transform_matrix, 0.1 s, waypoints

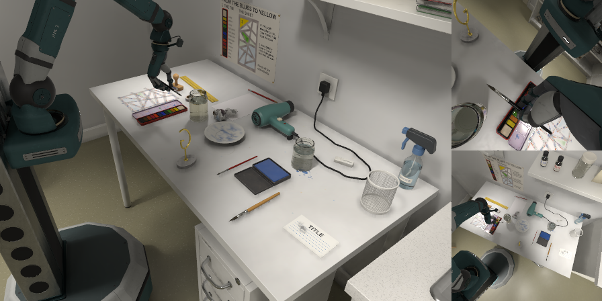R 478 198 131, 43 6 -90, -87 -24 -43, 3, tips 16 36 124, 24 54 126, 7 54 125. Base. Camera 255 -1044 717, 28 76 -58, 94 -34 1
matrix: 0.246 -0.868 0.432 0.478 -0.968 -0.243 0.064 0.198 0.049 -0.434 -0.900 0.131; gripper: 0.003; thumb: 0.016 0.036 0.124; index: 0.024 0.054 0.126; middle: 0.007 0.054 0.125
base: 0.000 0.000 0.000

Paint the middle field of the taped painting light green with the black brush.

matrix: 0.003 -0.811 0.585 0.538 -1.000 -0.010 -0.009 0.161 0.013 -0.585 -0.811 0.157; gripper: 0.000; thumb: 0.017 0.050 0.120; index: 0.022 0.047 0.123; middle: 0.006 0.049 0.122
